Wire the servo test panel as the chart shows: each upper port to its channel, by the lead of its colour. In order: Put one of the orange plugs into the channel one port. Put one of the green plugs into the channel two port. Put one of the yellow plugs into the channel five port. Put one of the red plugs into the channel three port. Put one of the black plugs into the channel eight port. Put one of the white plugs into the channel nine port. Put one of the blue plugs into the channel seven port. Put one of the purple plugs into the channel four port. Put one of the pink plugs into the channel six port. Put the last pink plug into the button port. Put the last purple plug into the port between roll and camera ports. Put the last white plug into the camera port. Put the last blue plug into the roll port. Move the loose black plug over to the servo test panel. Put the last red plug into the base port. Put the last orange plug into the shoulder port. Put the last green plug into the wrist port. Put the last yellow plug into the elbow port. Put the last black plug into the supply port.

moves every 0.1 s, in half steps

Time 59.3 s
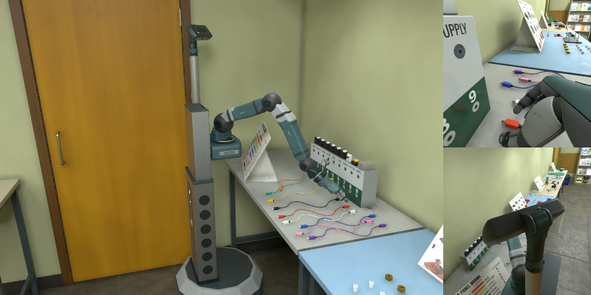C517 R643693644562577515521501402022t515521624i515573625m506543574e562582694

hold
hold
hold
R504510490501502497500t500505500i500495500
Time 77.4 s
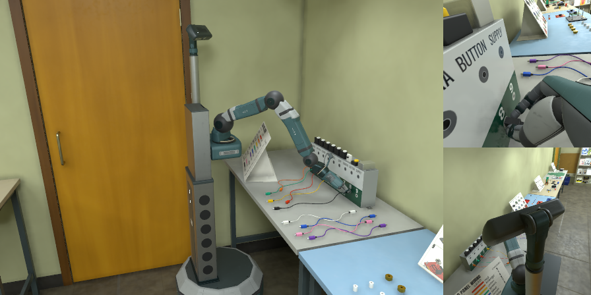C517 R654689661571567524517517403003t512535623i516560624m506545562e566580702

Rt503490501i500509501m500497504
R499500498t502493501i499508501m500498508
R494496496500502500500t501492502i499507501m500500506
R479488491500504500500t501494501m500500506
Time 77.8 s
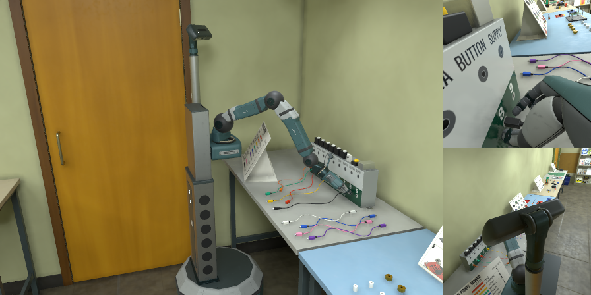C517 R653689660571567524516517403016t514525624i515570625m506543569e566579702

R464480480500506500500i500503500m500500505
R460478454494506500500m500499503
R467482429488504503500m500500502
R486494411485502506500
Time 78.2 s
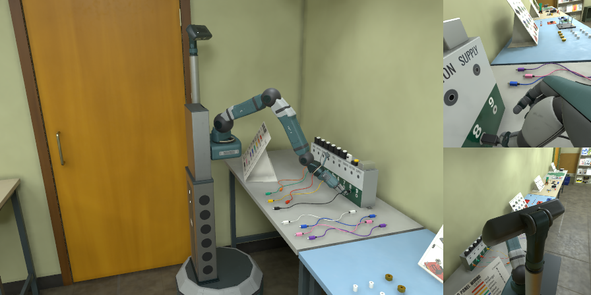C517 R646685650571568518512513402022t515521624i515573625m506543573e561576698

R500508403483500507500
R504524414485498506500
R504534434489500504500
R500536461492500501500
